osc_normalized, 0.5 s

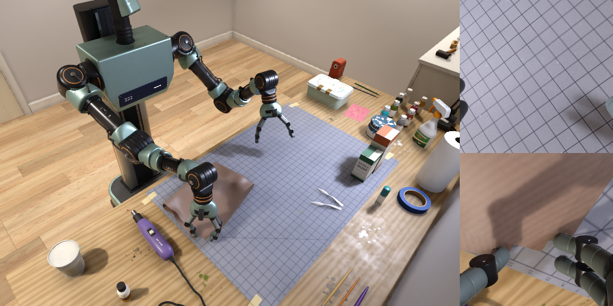R 702 -178 19, 21 -16 -96, 79 61 6, 39, tips 0 -33 145, 12 23 146, -12 24 146. L 599 299 110, 43 -11 -90, -62 -76 -20, 126, tips 0 73 145, 12 -72 147, -12 -71 147. Camera 1114 -515 916, -49 52 -70, 70 71 4

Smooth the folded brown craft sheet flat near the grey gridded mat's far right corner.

[0.037, 0.021, 0.002, 0.008, -0.018, 0.012, 0.48, 0.000, 0.019, 0.001, 0.000, -0.007, -0.001, 0.000, -0.007, 0.000, 0.000, -0.001, 0.000, 0.000, 0.000, 0.000, -1.00, 0.000, 0.000, 0.000, 0.000, 0.000, 0.000, 0.000, 0.000, 0.000]
